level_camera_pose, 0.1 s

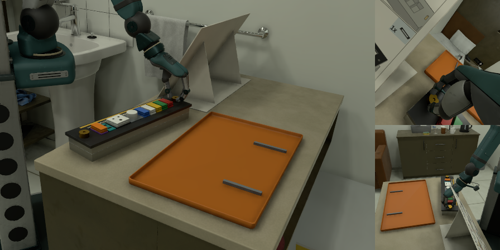R -12 411 1074, 4 100 6, 91 -1 -41, 15, tips 13 31 124, 24 61 126, 5 61 125. Base. Camera 475, 3 43 90, 100 -6 0
R497603518504600506591499459015t500500500i500500500m500500500 B500500500

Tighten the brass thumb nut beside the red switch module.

R497602518504600506591499459017t500498500i499502500m500502500
